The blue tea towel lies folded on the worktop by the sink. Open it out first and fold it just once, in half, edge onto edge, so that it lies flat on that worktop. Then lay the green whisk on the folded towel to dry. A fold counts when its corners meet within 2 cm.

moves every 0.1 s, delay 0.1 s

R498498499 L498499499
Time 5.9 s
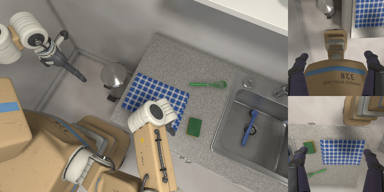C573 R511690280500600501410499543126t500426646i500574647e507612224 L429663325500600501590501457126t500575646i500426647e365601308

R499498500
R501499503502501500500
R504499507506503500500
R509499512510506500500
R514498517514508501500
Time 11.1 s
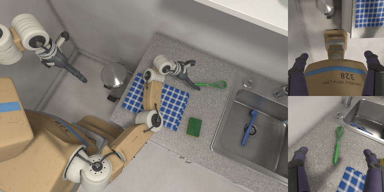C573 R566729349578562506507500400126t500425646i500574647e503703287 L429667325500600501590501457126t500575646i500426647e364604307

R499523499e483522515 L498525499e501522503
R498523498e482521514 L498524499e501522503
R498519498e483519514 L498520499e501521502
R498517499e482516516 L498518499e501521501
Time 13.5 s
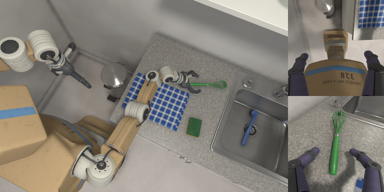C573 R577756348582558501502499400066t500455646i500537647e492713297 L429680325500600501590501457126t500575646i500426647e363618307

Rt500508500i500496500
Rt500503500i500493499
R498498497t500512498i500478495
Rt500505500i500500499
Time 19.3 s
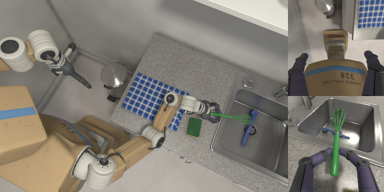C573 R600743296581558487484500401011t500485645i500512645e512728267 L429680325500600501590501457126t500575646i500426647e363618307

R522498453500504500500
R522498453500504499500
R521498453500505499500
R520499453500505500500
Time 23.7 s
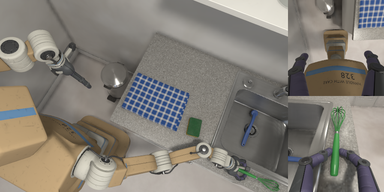C573 R628759230575557466459500409011t500485645i500513645e518729245 L429680325500600501590501457126t500575646i500426647e363618308

Rt500495500i500505500
Rt500486500i500515500
Rt500488500i500514501
Rt500493500i500510501
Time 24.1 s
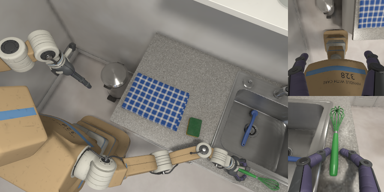C573 R628759230575557466459500409031t500475645i500522645e518729245 L429680325500600501590501457126t500575646i500426647e363618308

Rt500496501
Rt500496501
hold
Rt500495501
Rt500495502
Rt500494502
hold
R498498500t500493501
R497490500
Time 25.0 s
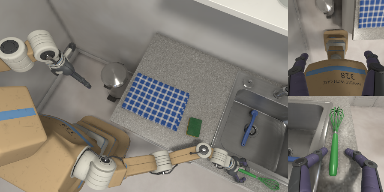C573 R627759230575557466459500409040t500472646i500528646e518729245 L429680325500600501590501457126t500575646i500426647e363618308

R495480501t500488501i500506500
R491469503500500500500t500482499i500518500
R488467505t500477499i500527500e502498495
R491476504t500483499
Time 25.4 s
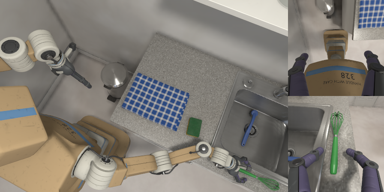C573 R626753231575558467459500409058t500460647i500534647e518729244 L429680325499600501590501457126t500575646i500426647e363618308

Rt500492500
hold
R499498500
hold
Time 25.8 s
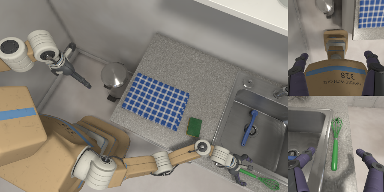C573 R624747232574558467459500409096t500443646i500556646e518729243 L429680325500600501590501457126t500575646i500426647e363618308

hold
R500496498500499499500
R504491497498497496500
R509484496495495492500e498504489
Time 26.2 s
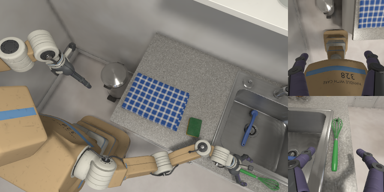C573 R625746232576556467461500408096t500443646i500556646e518729243 L429680325500600501590501457126t500575646i500426647e363618308

R513477496492491488500e497506481
R516469499491487484500e495506475
R516463508490482481500e493506471
R512459520490476479500e491505466
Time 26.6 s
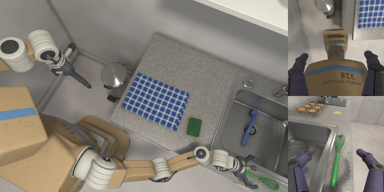C573 R632736232588539473473495404097t500443646i500556646e517731236 L429680325500600501590501457126t500575646i500426647e363618308

R503461535491470480500e490504463
R490466549491464483500e489500460
R474477560492459488500e490496459
R457491566493455494500e490492459
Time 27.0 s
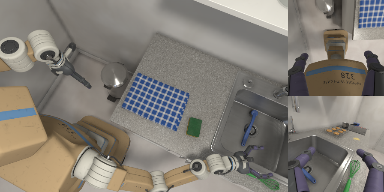C573 R630721252598512518520482404097t500443646i500556646e512732217 L429680325500600501590501457126t500575646i500426647e363618308

R440507565493454501500e491488461
R426521558492455508500e492484464
R418532545491459515500
R415537530490463519500e497480472
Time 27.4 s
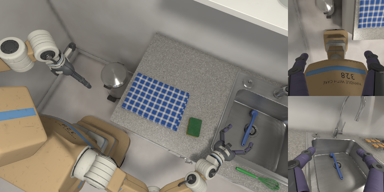C573 R602729277568524569573478435097t500443646i500556646e508727203 L429680325500600501590501457126t500575646i500426647e363618308

R419536515489469521500
R427533504489474520500
R440526498491480518500
R457517496493487513500e502486491
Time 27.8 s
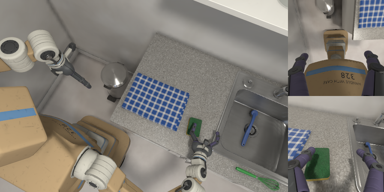C573 R575742281535546581593492465097t500443646i500556646e506723196 L429680325500600501590501457126t500575646i500426647e363618308

R476508496496493508500
R489502498
hold
R498498500499499500500
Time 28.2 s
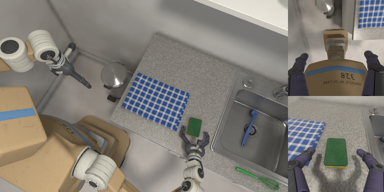C573 R566746280523553582596500473097t500443646i500556646e506719193 L429680325500600501590501457126t500575646i500426647e363618308

hold
R499500499t500501500i500499500
R499508500
R499515500t500503500i500497501
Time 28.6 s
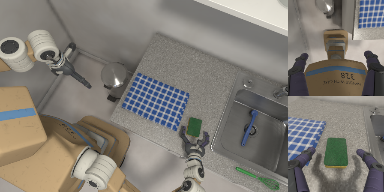C573 R566748280522554581596500474096t500444646i500556646e506719193 L429680325500600501590501457126t500575646i500426647e363618308

R500518501t500508500i500490501
R500518501t500501500i500498500
R499519501t500506500i500489500
R499516500500500500500t500498500i500502500
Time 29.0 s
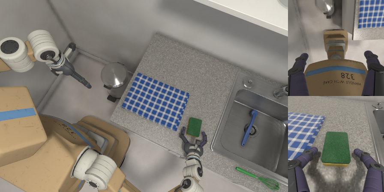C573 R566755281522554581597500474086t500448646i500551647e505722194 L429680325500600501590501457126t500575646i500426647e363618308

R499509500
hold
hold
hold
Rt500509500i500493500
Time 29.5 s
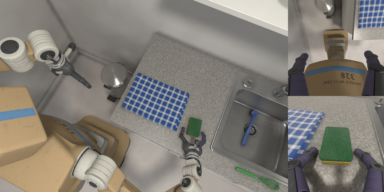C573 R566759281522554581597500474088t500447646i500552647e505723195 L429680325500600501590501457126t500575646i500426647e363618308

Rt500513500i500489500
Ri500489500
Rt500506500i500489500
Rt500503500i500488500
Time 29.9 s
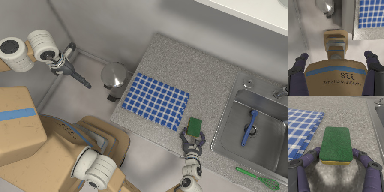C573 R566759281522554581596500474066t500459646i500542647e505723195 L429680325500600501590501457126t500575646i500426647e363618308

Rt500505500i500488500
Rt500511500i500495500
Rt500511499i500494499
Rt500501499
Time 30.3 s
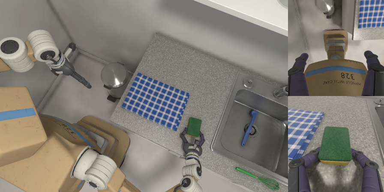C573 R566759281522554581596500474054t500465647i500535648e505723195 L429680325500600501590501457126t500575646i500426647e363618308

Rt500504498i500487497
Rt500508498i500481496
Rt500511498i500481496
hold
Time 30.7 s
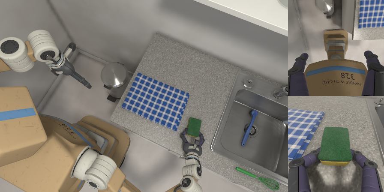C573 R566759281522554581596500474044t500467645i500527646e505723195 L429680325500600501590501457126t500575646i500426647e363618308

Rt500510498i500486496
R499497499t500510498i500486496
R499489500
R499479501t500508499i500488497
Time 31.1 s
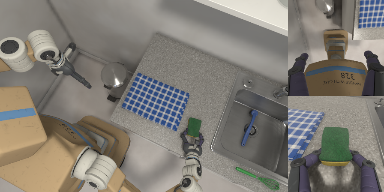C573 R566758281522554581596500474035t500471645i500523645e505723195 L429680325500600501590501457126t500575646i500426647e363618308

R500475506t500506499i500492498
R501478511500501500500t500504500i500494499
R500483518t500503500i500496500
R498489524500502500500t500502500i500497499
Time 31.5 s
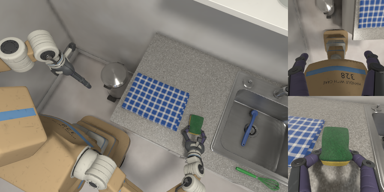C573 R567750284523554581596500473036t500470646i500523646e508721195 L429680325500600501590501457126t500575646i500426647e363618308

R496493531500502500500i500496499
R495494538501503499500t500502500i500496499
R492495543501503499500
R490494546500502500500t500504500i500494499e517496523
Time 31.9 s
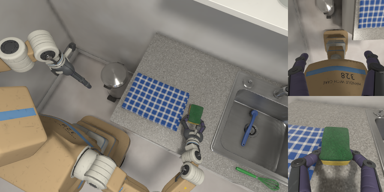C573 R566748299526554580595500470042t500468646i500527647e512721201 L429680325500600501590501457126t500575646i500426647e363618308

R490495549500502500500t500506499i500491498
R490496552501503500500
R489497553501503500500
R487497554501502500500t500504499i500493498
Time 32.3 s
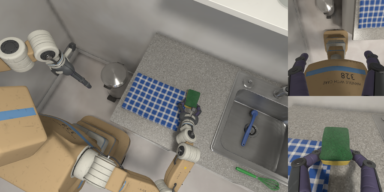C573 R563747319529554579594500466042t500469646i500527647e519720213 L429680325500600501590501457126t500575646i500426647e363618308

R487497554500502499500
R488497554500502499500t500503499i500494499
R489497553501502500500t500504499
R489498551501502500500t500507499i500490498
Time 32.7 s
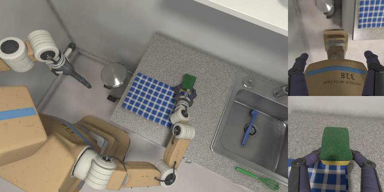C573 R559747342531554578593499463043t500468646i500527647e522724233 L429680325500600501590501457126t500575646i500426647e363618307

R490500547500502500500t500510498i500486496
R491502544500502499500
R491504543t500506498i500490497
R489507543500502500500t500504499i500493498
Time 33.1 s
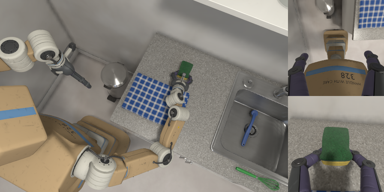C573 R556748361534554577592500461038t500471646i500525646e518726252 L429680325500600501590501457126t500575646i500426647e363618307

R489508542500502500500t500502500i500495499
R489509544i500496499
R490510544501502499500t500502500
R490511542i500495499
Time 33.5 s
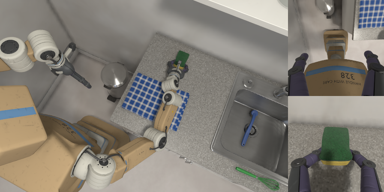C573 R553752379535554577591500459042t500468646i500527647e513725269 L429680325500600501590501457126t500575646i500426647e363618307

R490509536t500505499i500492498
R492507528500501499500t500509498i500488497
R494503515t500510498i500485496
hold
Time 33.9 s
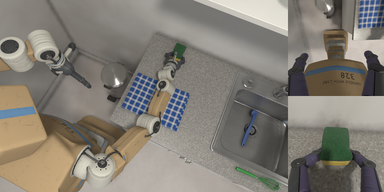C573 R550756394537554576590499457039t500470646i500525647e504718286 L429680325500600501590501457126t500575646i500426647e363618307

Rt500506499i500490498
Rt500504499i500493498
Rt500503499i500495499
Rt500502500i500496499
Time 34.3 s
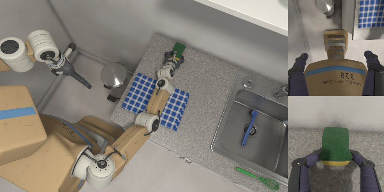C573 R550756394537553576590499457039t500470646i500525647e504718286 L429680325500600501590501457126t500575646i500426647e363618307

Ri500496499
R498499498
Rt500504499i500495499
R498498498t500505499i500493499
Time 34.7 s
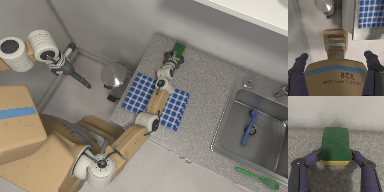C573 R549756394537553576590499457043t500468646i500527647e504718286 L429680325500600501590501457126t500575646i500426647e363618307

Rt500506499i500491498
Rt500507499i500489498
Ri500490498
R499500498t500505499i500492498
R499503498t500504499i500493498
R498504498t500503499i500494498
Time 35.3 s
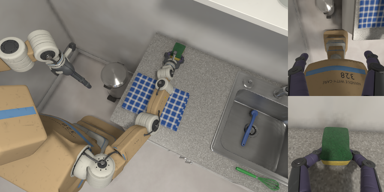C573 R550756394537553576590499457041t500469646i500526647e504719286 L429680325500600501590501457126t500575646i500426647e363618307

R498502499i500495499
R498500499
Rt500505499i500492498
Rt500508499i500488497
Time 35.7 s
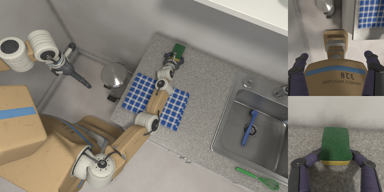C573 R550758394537553576590499457043t500468646i500527647e503719286 L429680325500600501590501457126t500575646i500426647e363618307

hold
Rt500506499i500491498
Rt500496500i500503500
Rt500484500i500519500
Rt500479500i500525500
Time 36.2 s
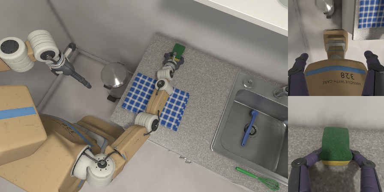C573 R550758394537553576590499457043t500468646i500527647e503719286 L429680325500600501590501457126t500575646i500426647e363618307

Rt500482499i500522498
Rt500491500i500513499
Rt500498500i500504499
hold
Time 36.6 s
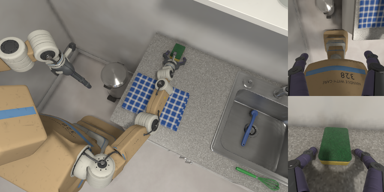C573 R550758394537553576590499457090t500446646i500552647e503719286 L429680325500600501590501457126t500575646i500426647e363618307

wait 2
R498497499 L498498499
R498492499e498494503 L498494499e502497501
R498486499e495490504 L498488499e502491501
R498480498e492484505 L498482499e502484501
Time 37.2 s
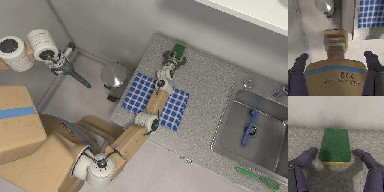C573 R550756394537553576590499457089t500447646i500552646e503717286 L429678325500600501590501457126t500575646i500426647e363616307

R498476498e491480505 L498477499e502480501
R498471498e492479504 L498472499e503479500
R498470499e493478504 L498471500e503479500
R498474498e494478504 L498475500e503480501
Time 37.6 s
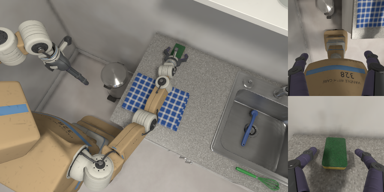C573 R550745394537553576590499457089t500447646i500552646e500710287 L429667325500600501590501457126t500575646i500426647e363607306

R498477499e495477504 L498478500e503480501
R498476499e495476504 L499478499e503480501
R499476499e496476504 L498477499e502480501
R498478498e496477504 L498479499e502480501
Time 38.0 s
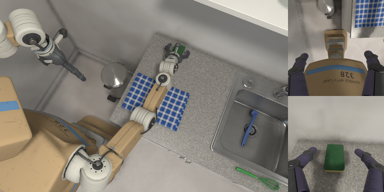C573 R550736394537553576590499457089t500447646i500552646e498701288 L429658325499600501590501457126t500575646i500426647e363598306

R498477498e496476504 L498478499e502479501
R498476498e496476504 L498477499e503479502
R498476499e496475504 L498477499e503479502
R497476499e496475504 L498478499e503480502
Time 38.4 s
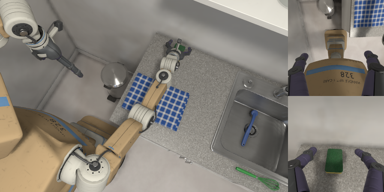C573 R550727394537553576590499457089t500447646i500552646e496693289 L429649325500600501590501457126t500575646i500426647e363589306

R498476499e496475504 L498477500e502479501
R498476498e496476505 L498477500e502480501
R498477498e495475505 L498478499e502479501
R497481498e495474505 L498483499e502479503
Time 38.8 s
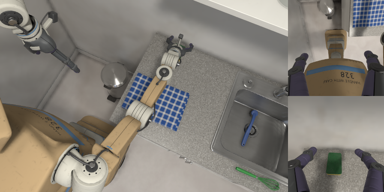C573 R550719394537553576590499457089t500447646i500552646e495686290 L429641325500600501590501457126t500575646i500426647e363582306

R498487499 L498488499
Re497489505 Le502494502
hold
hold
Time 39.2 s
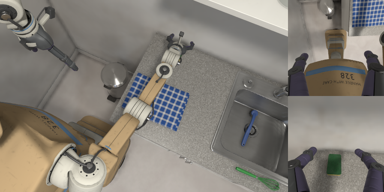C573 R550716394537553576590499457089t500447646i500552646e493680291 L429638325499600501590501457126t500575646i500426647e363576306

R498497498
hold
R498498495500499500500t500501500i500499500
R498500485499496500500
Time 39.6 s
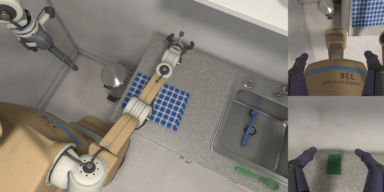C573 R550716393536553576590499457089t500447646i500552646e492680290 L429638325500600501590501457126t500575646i500426647e363575306

R498502472498492500500t500503500i500498500
R499504458496488500500t500506500i500493501
R500506447495484500500t500503500i500497500
R502507444495482500500t500502500i500495500
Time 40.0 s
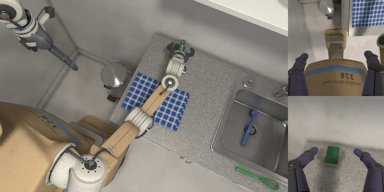C573 R550718381527557578595498469081t500451646i500548647e493689283 L429638325500600501590501457126t500575646i500426647e363575306

R501509445495481500500t500501500i500499500
R499509449494481501500i500495500
R498509450494481501500t500502500i500499500
R498509450494481501500t500502500i500494500
